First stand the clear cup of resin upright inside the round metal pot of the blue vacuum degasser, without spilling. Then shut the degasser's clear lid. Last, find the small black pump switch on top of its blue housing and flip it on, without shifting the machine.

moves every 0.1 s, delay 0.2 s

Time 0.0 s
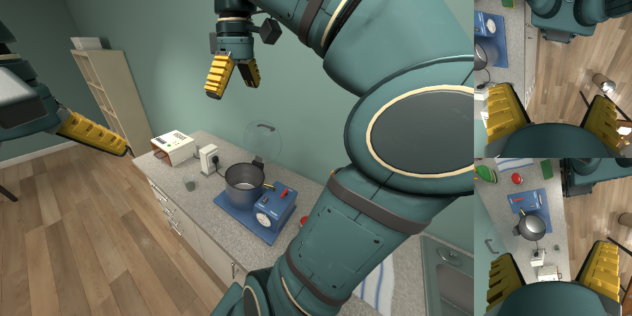C537 R500521343503600500435502424087e539515281 L446533284498600502436500423087e444514206

hold
R499501501
R497503502
R493507504
R490512507
R486517511501500499500
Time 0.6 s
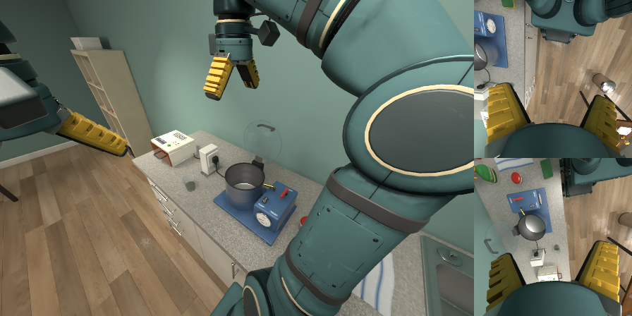C537 R499522343503600500435502424087e539515281 L446532285498600502436500423087e444514206

R483520513
R479524515
R476528516501500500500
R473531517
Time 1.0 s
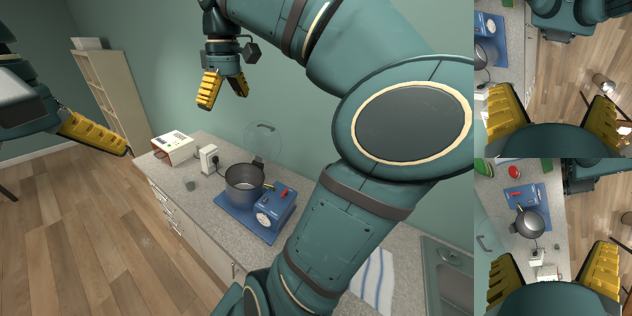C537 R492530348504600501435503424087e538516285 L446532285498600502436500423087e444514206

R471532518501500499492
R471533520501500499500
R470535521502500499486
R470535521
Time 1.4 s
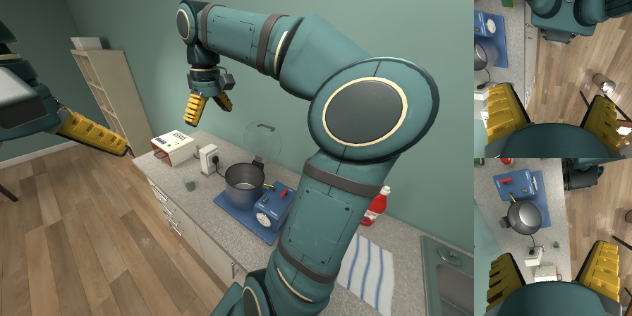C537 R481543355505600502435505424087e535517293 L446532285498600503436500423087e444514206

R470536520501500500484
R471537521501500500500
R472536521502500500493
R472536520502500499500
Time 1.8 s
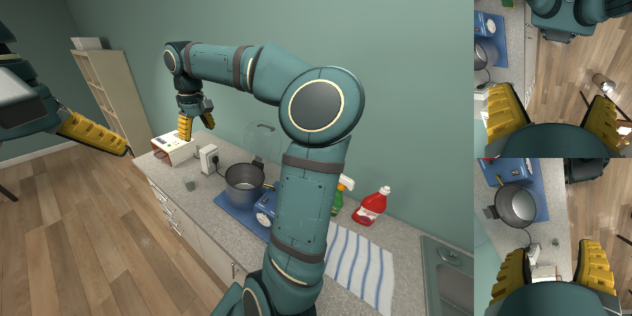C537 R468558364506600503435506424067e529520305 L446532285498600503436500423087e444514206

R473536518502500499492
R472538518
R473539519501500500492
R474540521501500500500
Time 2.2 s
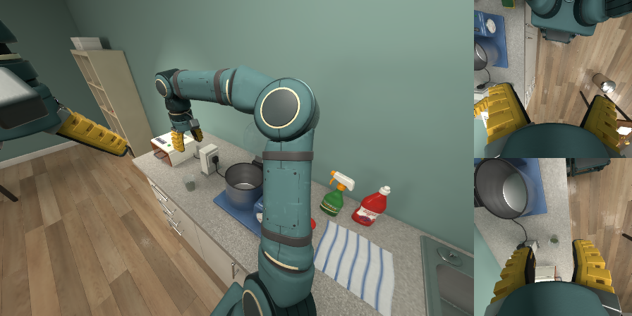C537 R456574372508600505435509424055e521526317 L446532285498600503436500423087e444514206

R476540522502500499492e479523527
R476540521
R476541520501500500493
R477540519502500500500
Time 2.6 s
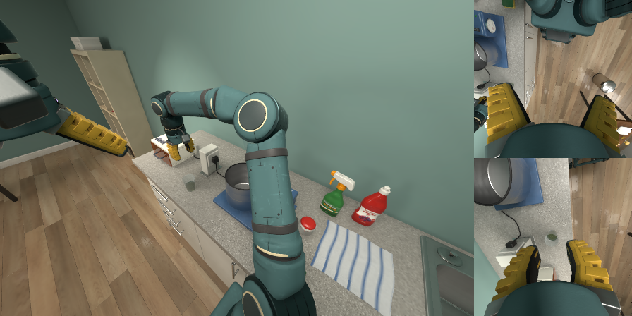C537 R445590381509599507435511424042e512534329 L446532285498600503436500423087e444514206

R479541519502500499494
R481541518
R483541517
R487539514502500500500
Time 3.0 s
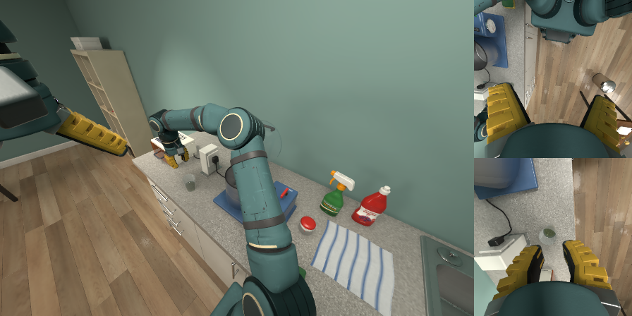C537 R436608389510599508436513425032e502545338 L446532285498600503436500423087e444514206

R491536512
R494533510e490521511
R496532509501500499500e493520510
R498527507
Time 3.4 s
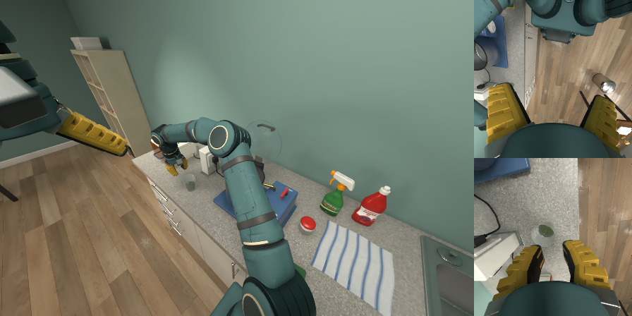C537 R430624394511599509436514425032e494555343 L446532285498600503436500423087e444514206

R499521503
R500514501
R501509501
R501505501
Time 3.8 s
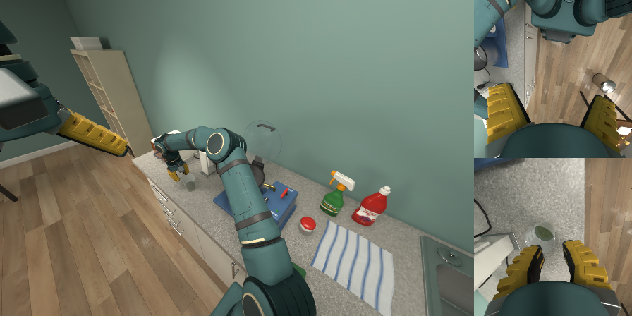C537 R429635396512599510436515425032e491562346 L446533285498600503436500423087e444514205

hold
hold
R500500500501500500540
R500500501500500500540
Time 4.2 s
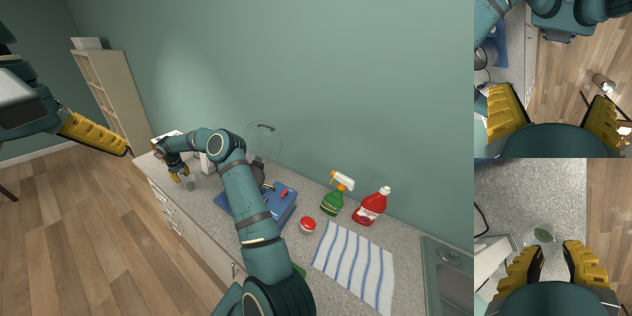C537 R430637397512599510436515425032e491563347 L446533285498600502436500423087e444514205

R501500502499500500540
R502501503499500501540
R504501505499500502520
R505501506498500502500
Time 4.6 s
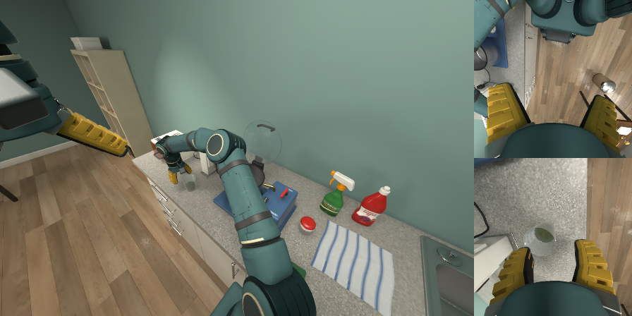C537 R430637397512599510436515425072e491564347 L446533285498600502436500423087e444514205

R506502507497500502500
R506503507497500502500
R506504508497500503500
R506505507497500503500
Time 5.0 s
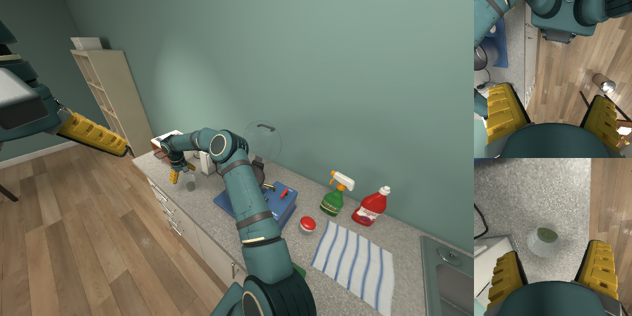C537 R432637400509599507435511424080e493565348 L446533285498600502436500423087e444514205

R506507506497500502500
R504508504498500502500
R503511503498500502500
R502511502498500502500
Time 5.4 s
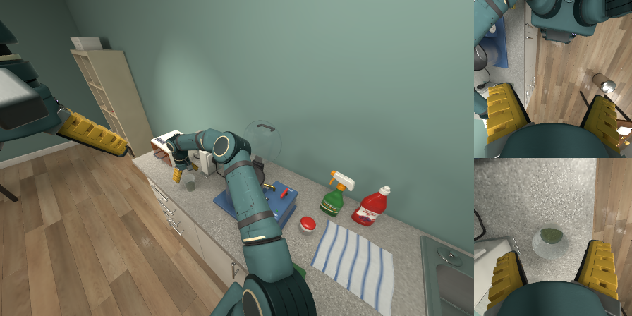C537 R434640403505600502435505424080e495567350 L446533285498600502436500423087e444514205

R501511501
R500511501
R500511501
R501510501
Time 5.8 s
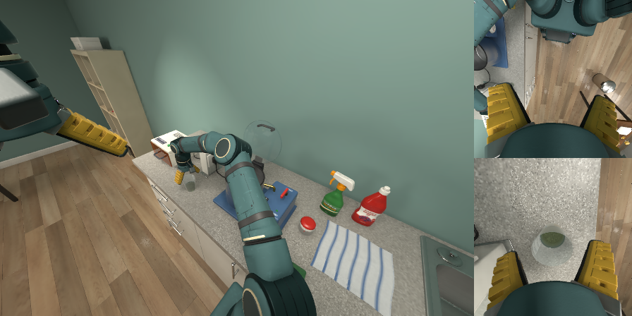C537 R435644403503600500435502424080e496570352 L446533285498600502436500423087e444514205

R501509501
R500508500
R500507500
R500505500
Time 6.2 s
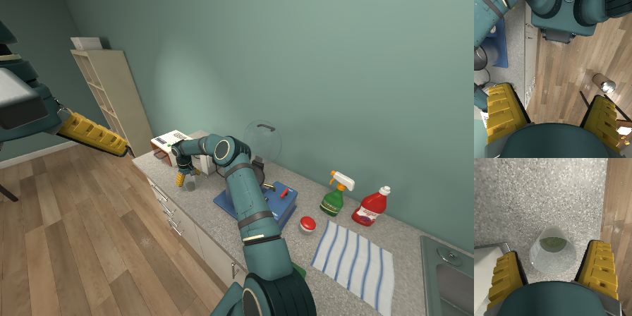C537 R435649404503600500435502424080e495572352 L446533285498600502436500423087e444514205

R500503500
hold
hold
hold
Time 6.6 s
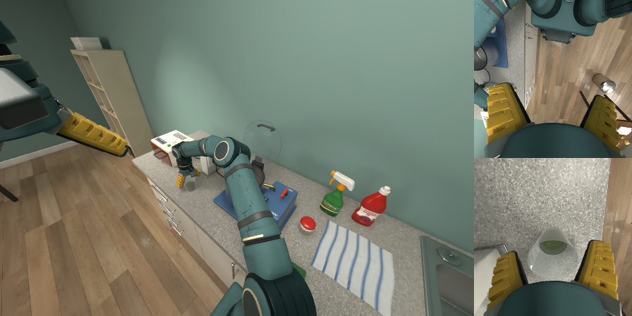C537 R435651404503600500435502424080e495573353 L446533285498600502436500423087e444514205

R500500500500500500478
hold
hold
hold
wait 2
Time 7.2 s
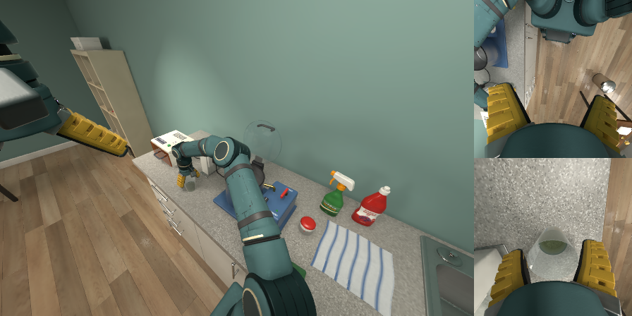C537 R435650404503600500435502424065e495573353 L446533285498600502436500423087e444514205

hold
R500500500500500500490
hold
hold
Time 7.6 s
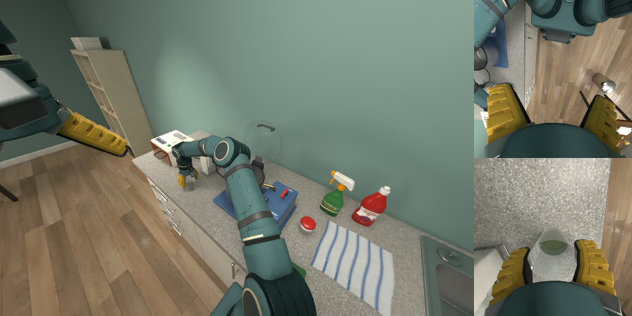C537 R435651404503600500435502424060e495574353 L446533285498600502436500423087e444514205

hold
hold
hold
hold
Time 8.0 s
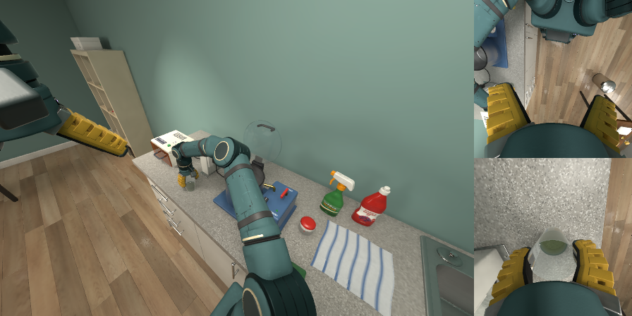C537 R435651404503600500435502424057e495574353 L446533285498600502436500423087e444514205

R500497500
R500495500
R500491499
R499488499
R499484499
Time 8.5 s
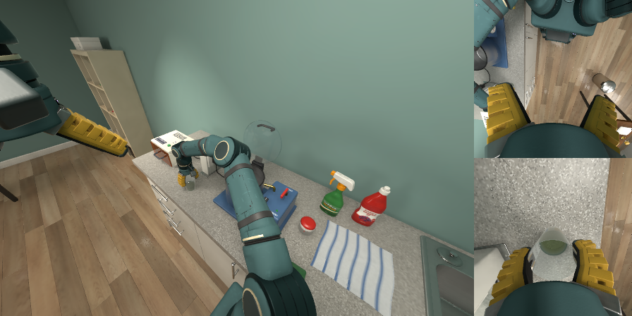C537 R435649404503600500435502424057e495573353 L446533285498600502436500423087e444514205

R500481499
R501476499
R501473499e505490497
R501471499
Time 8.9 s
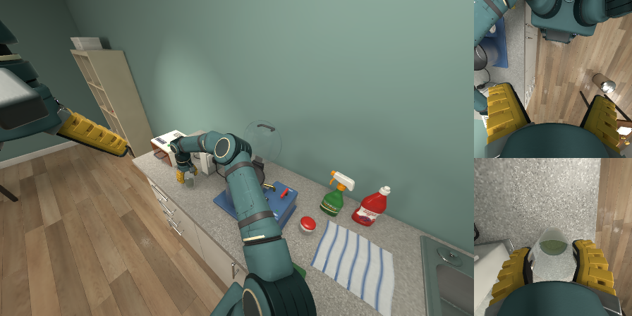C537 R435642403503600500435502424057e496570351 L446533285498600502436500423087e444514205

R503470499
R504467500
R506466499
R507465499
